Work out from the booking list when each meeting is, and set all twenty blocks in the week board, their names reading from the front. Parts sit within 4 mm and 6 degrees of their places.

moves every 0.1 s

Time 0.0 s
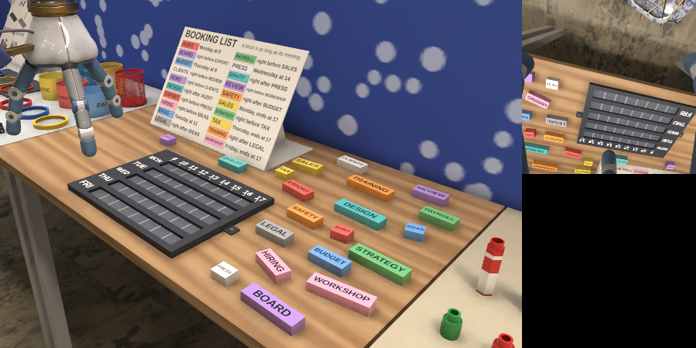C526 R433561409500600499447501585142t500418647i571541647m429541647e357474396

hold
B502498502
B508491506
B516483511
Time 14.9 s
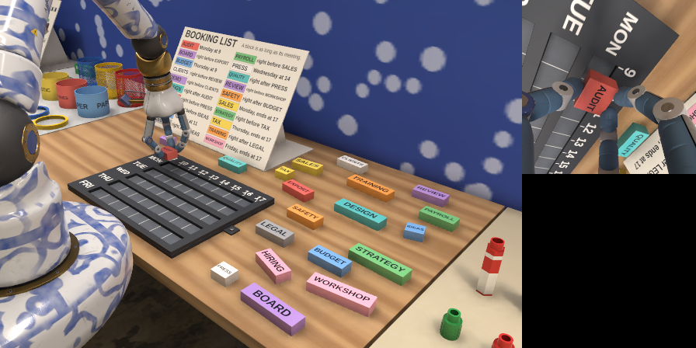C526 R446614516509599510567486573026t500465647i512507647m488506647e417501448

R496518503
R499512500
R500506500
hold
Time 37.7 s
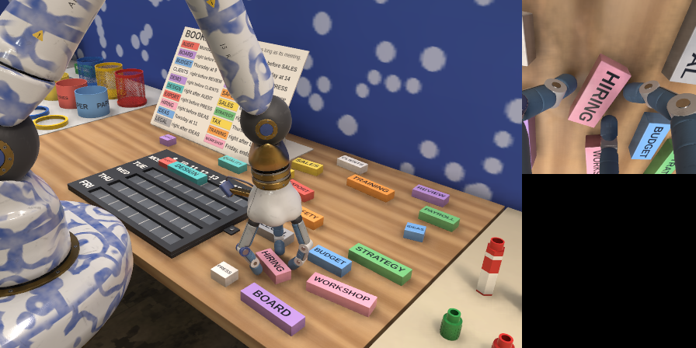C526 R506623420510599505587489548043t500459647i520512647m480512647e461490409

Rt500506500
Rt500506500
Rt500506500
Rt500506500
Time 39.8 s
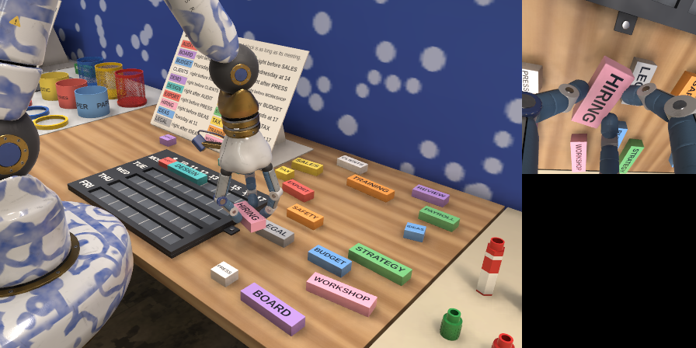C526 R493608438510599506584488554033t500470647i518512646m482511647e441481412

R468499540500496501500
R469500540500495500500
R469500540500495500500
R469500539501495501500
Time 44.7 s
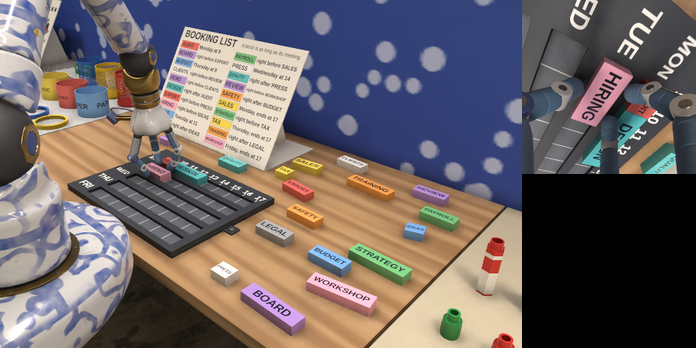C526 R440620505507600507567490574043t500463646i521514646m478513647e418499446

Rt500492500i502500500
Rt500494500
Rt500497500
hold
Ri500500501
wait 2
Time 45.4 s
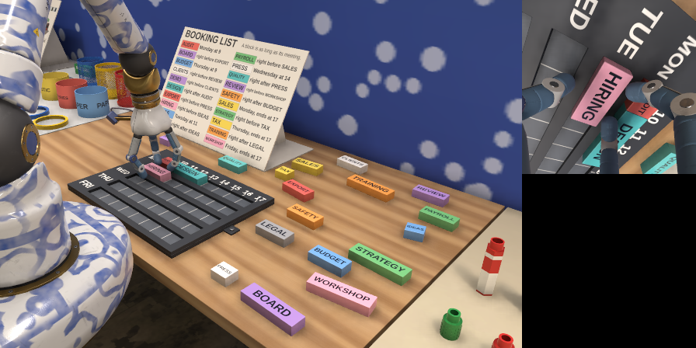C526 R440620505507600507567490574049t500456646i523514646m478513647e418499446

R500497500i499500500e495498501
R500491500e495492501
R499483500e499484500
R500477500t500501500i500499500e500479499
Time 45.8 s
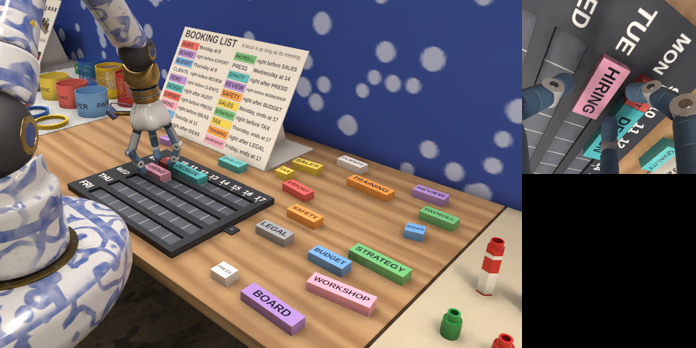C526 R440616505507600507567490574048t500456646i522514647m477514647e417496446

R500474500e500477498
R500477500i501500500e500478499
R500481500i501500500e500480501
R500488500e500485503
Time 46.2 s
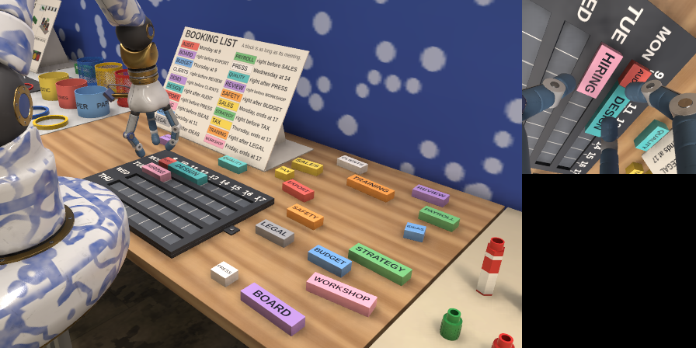C526 R440606505507600507567490574048t500457647i523513647m477514647e417486446

hold
hold
hold
hold
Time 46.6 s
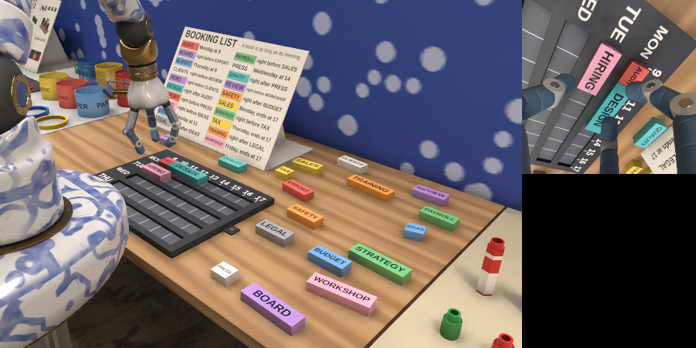C526 R440605505507600507567490574048t500457647i523513647m477514647e417485447

hold
B502499500
B509497500
B519495500
B528492500
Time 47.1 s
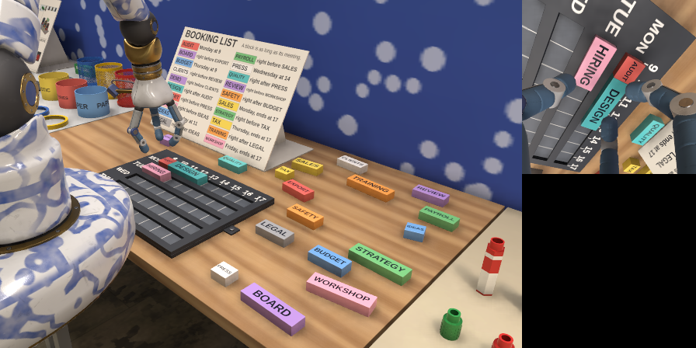C526 R443605507507600507567490574048t500457647i523513647m477514647e420485449

B533490500
B533490500
B529491500
B522493500
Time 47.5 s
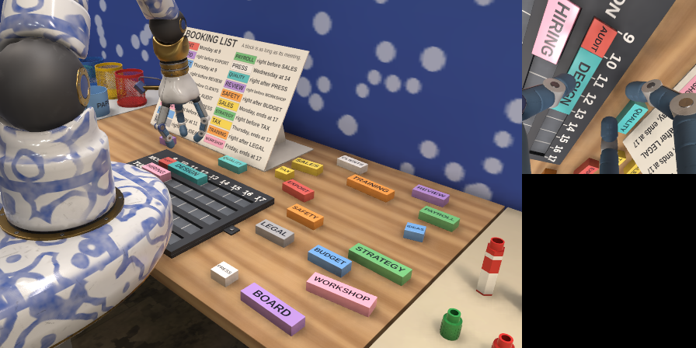C526 R456606514507600507567490574048t500457647i523513647m477514647e433485456

B513496501
hold
hold
hold
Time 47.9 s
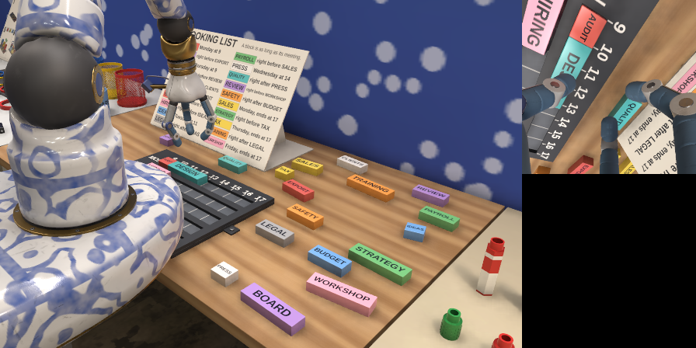C526 R458605516507600507567490574048t500457647i523513647m477514647e436485458

hold
hold
hold
R504500498
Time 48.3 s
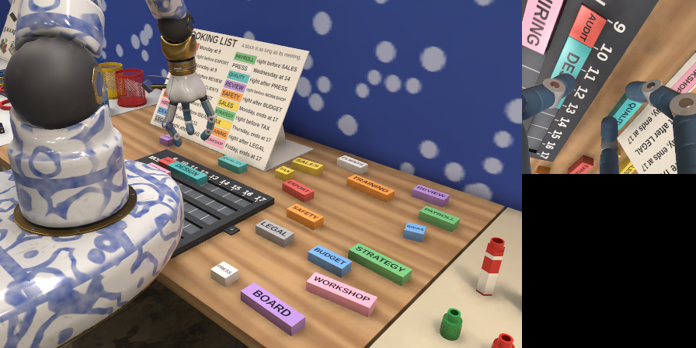C526 R458605516507600507567490574048t500457647i523513647m477514647e436485458

R509500496
R515499493
R521499491
R529500487
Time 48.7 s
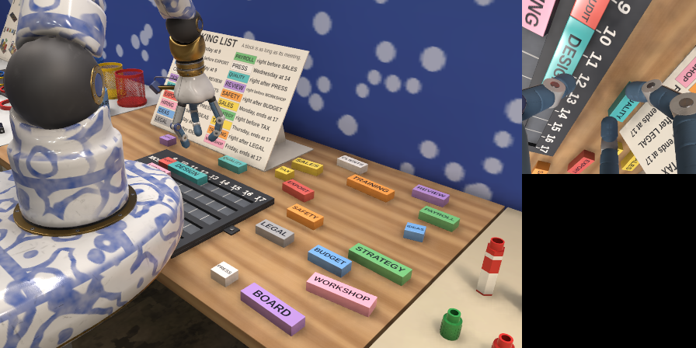C526 R464605513507600507567490574048t500457647i523513647m477514647e439484457

R536500485
R542499483
R544500481
R545500480
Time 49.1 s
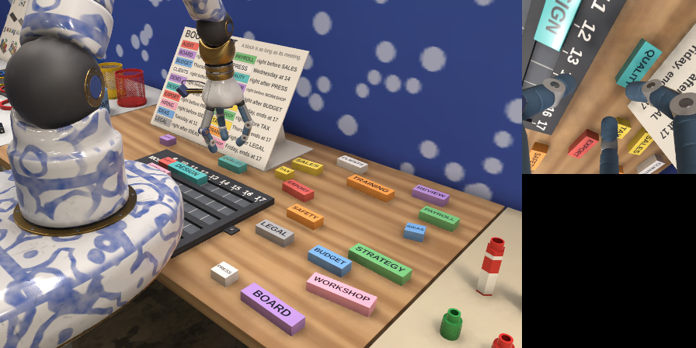C526 R479605507507600507567490574048t500457647i523513647m477514647e450483454

R545499481
R544498482501501500500
R544499481
R545500481
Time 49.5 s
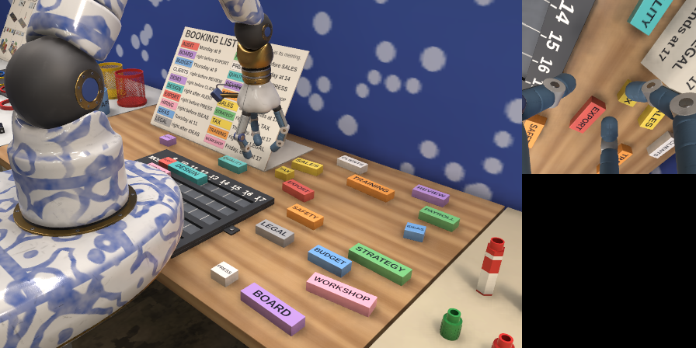C526 R501605498507599508567490573048t500457647i523513647m477514647e462483450

R545500482500500499500
R545500481
R545500480
R544501480
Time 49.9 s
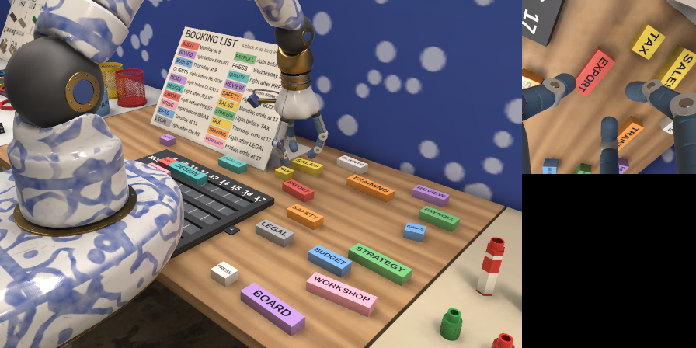C526 R521605490507599508567490573048t500457647i523513647m477514647e473486446

R544500480
R544500480
R544500479
R544500479501501500500
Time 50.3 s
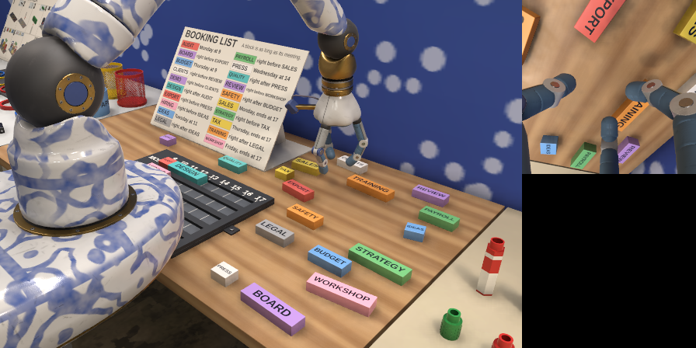C526 R540605481507599507567490573048t500457647i523513647m477514647e484490441

R545499480
R544499481
R544500481500500499500
R544500481
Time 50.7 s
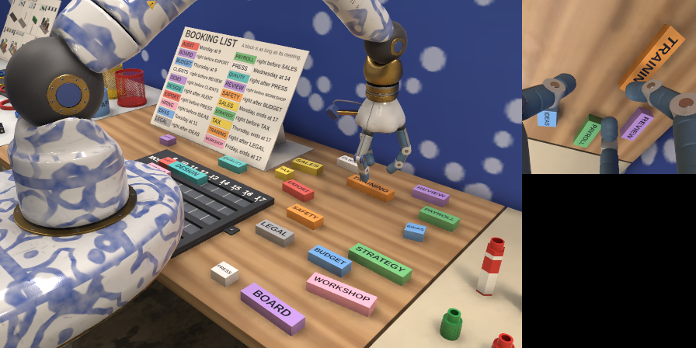C526 R557605474506599508568490573048t500457647i523513647m477514647e495498436

R545500481
R545501481
R544502481
R540507483501501499500
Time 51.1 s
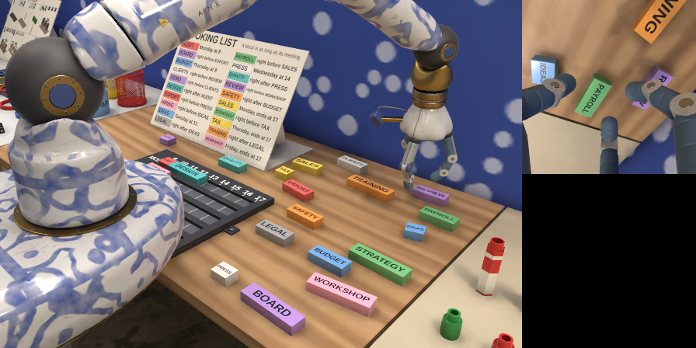C526 R578606465507599508568490573048t500457647i523513647m477514647e505510431

R534514486
R522520491
R510522496
R503518499
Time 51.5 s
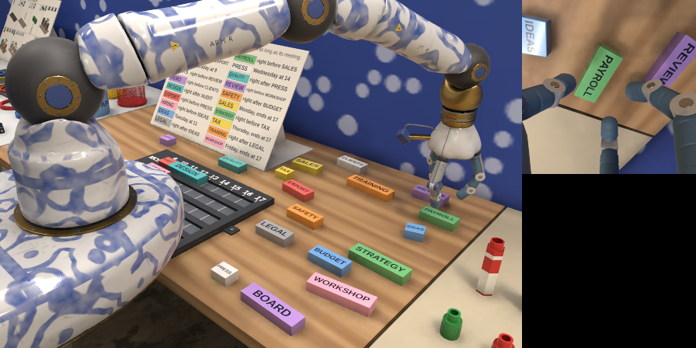C526 R588612461507599509568489572048t500457647i523513647m477514647e511525428

R500511500
R500505500
hold
R500500501
hold
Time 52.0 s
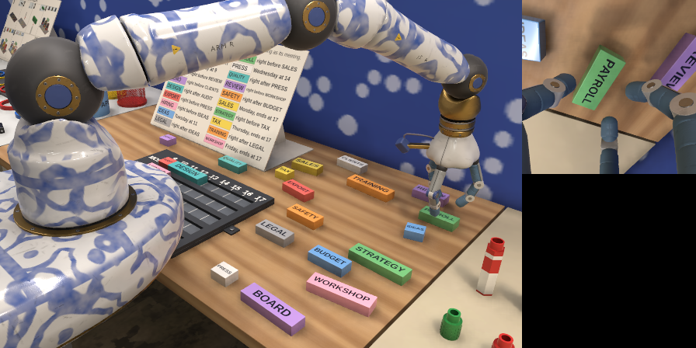C526 R589616461508599509568488572048t500457647i523513647m477514647e512526429

hold
R499502500
R499504500
R500507500
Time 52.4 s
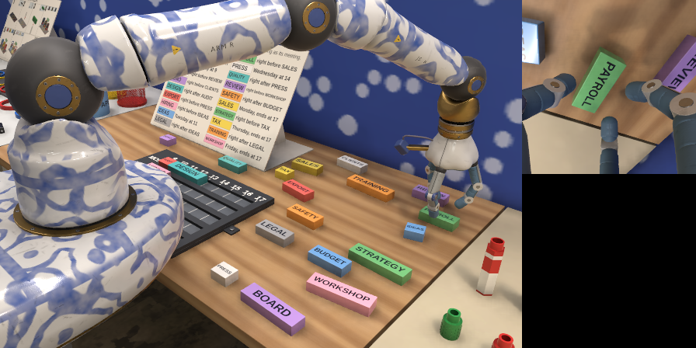C526 R589618461508599509568488572048t500457647i523513647m477514647e512527429

R500509500
R500511500
R500510501
R500508501
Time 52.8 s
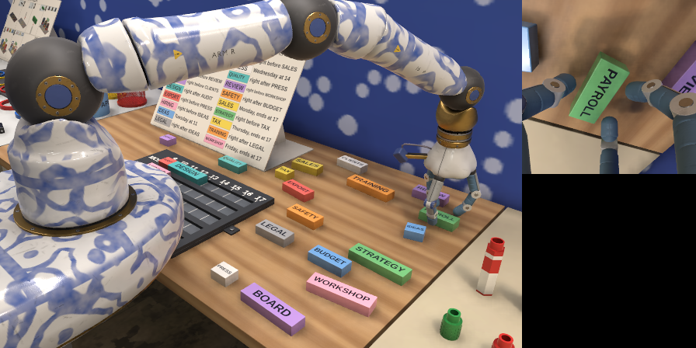C526 R589622461507599509568489572048t500457647i523513647m477514647e512530429

R500506500
R500502500
hold
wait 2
Rt500506501i497498500m504497500
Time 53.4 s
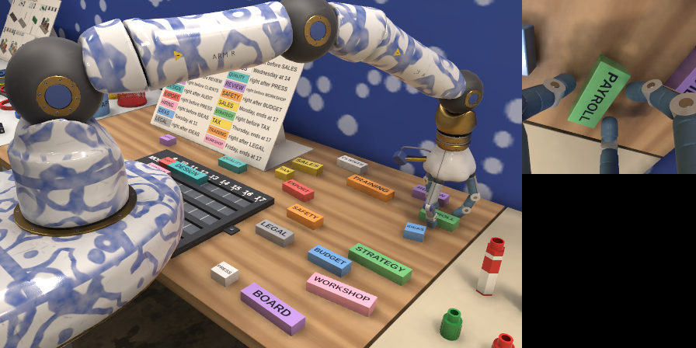C526 R589623461508599509568488572048t500457647i523513647m477514647e513531429

hold
Rt500506500i496498500
Rt500507500i497498500
Rt500507500
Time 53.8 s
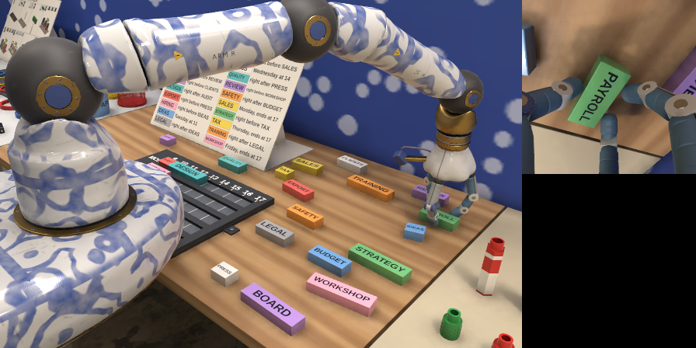C526 R589623461508599509568488572038t500464647i520511647m481511647e513531429

Rt500507500
Rt500508499
Rt500509498i498499499m501499499
Rt500510497i498498499m502497499
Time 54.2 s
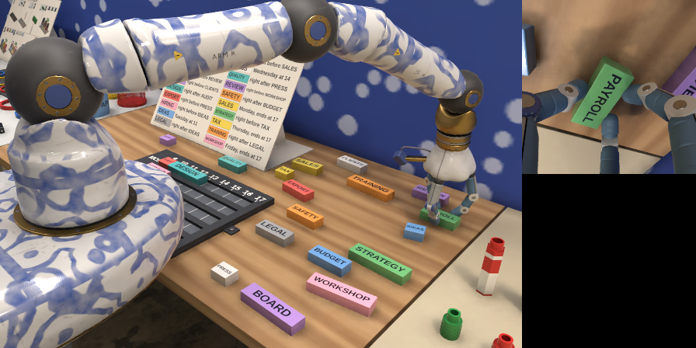C526 R589623461508599509568488572034t500470647i518512647m481512647e513531429

Rt500511496i497496498m502496498
Rt500511496i497493498m503494498
Rm503492497
Ri497492498m503492498
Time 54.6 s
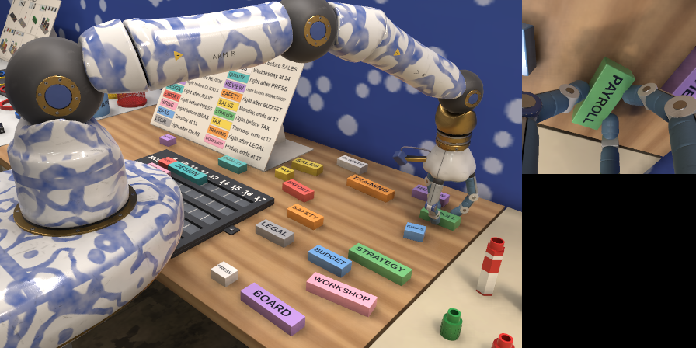C526 R589623461508599509568488572033t500471647i518513647m482512647e513531429

R500496500
R500490500
R499482500
R496477500
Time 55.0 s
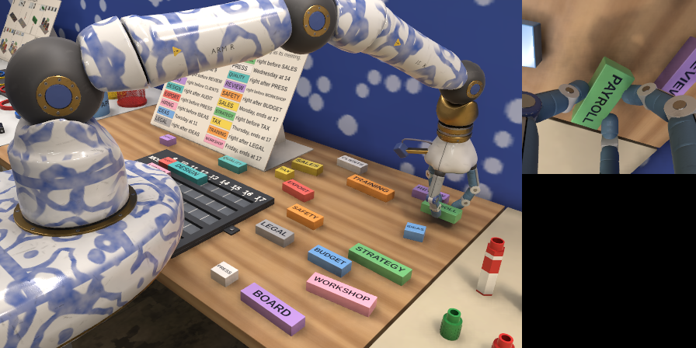C526 R588618461508599509568488572033t500470647i518512647m482512647e512528429

R487473503
R474474506
R462481509
R455491510e475458511
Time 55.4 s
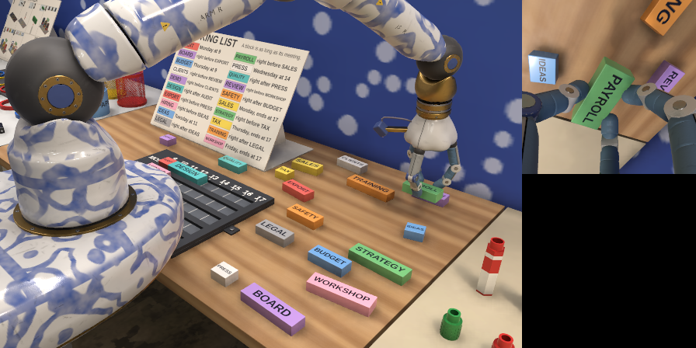C526 R578609463508599509568488572033t500470647i518512647m482512647e506510430

R451497511
R450499511
R450500511499499501500
R450500511
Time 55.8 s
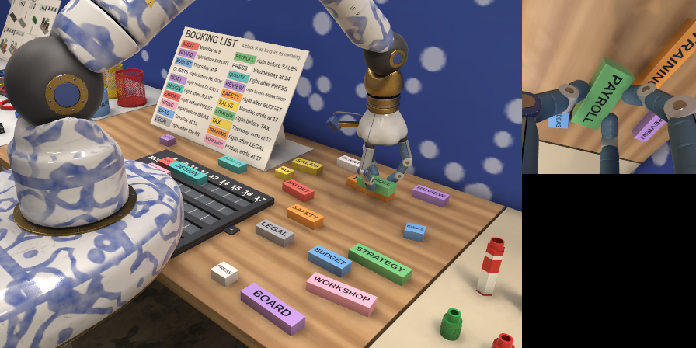C526 R554608468508599509568488573033t500470647i518512647m482512647e494495435

R451500512
R450499512500500501500
R451499512
R452500511
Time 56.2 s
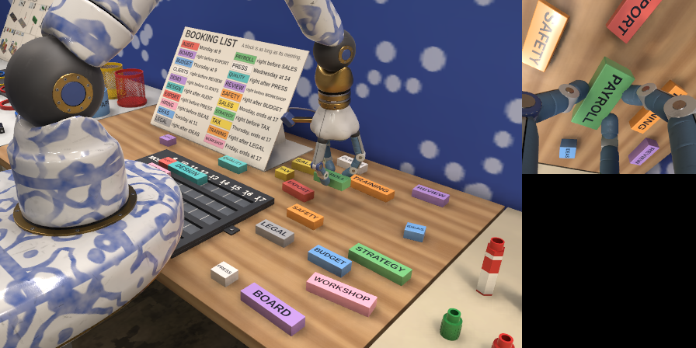C526 R535608473508599509568488573032t500470647i518512647m482511647e483486438

R452500511
R451500511
R451500511
R451500511
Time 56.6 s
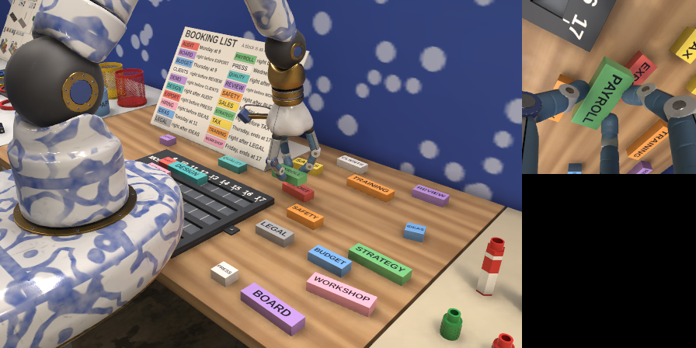C526 R514609478508599509568488573032t500470647i518512647m482511647e472481441

R452500511
R451500512
R452501513500499501500
R452501513
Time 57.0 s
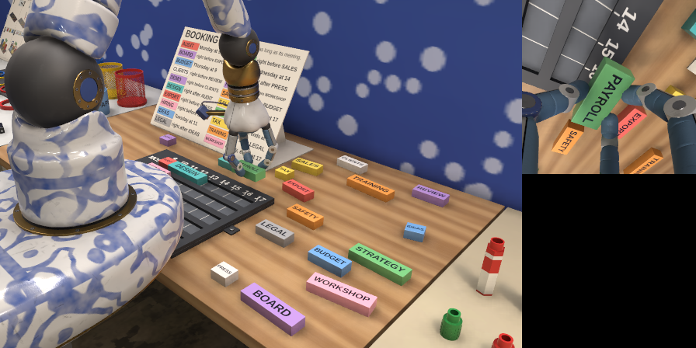C526 R491609483508599509567488573032t500470647i518512647m482511647e460478444

R456504511
R460509509
R473517506
R485521503
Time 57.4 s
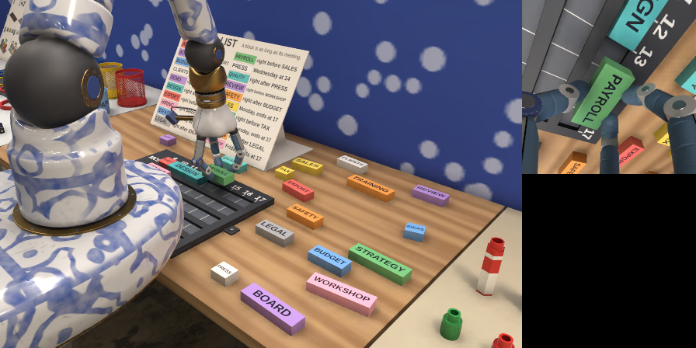C526 R477613486507599509567488573032t500470647i518512647m482511647e451479450

R495517502
R499511501
R500506499
hold
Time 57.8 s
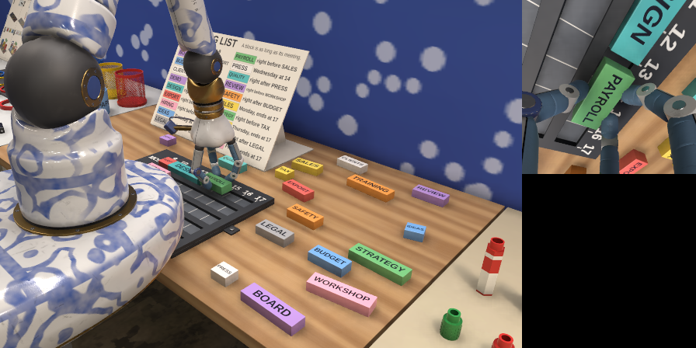C526 R475619487507599509567489573032t500470647i518512647m482511647e452482453

hold
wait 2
R499500501500500499500
R499501502
R498501503501500499500
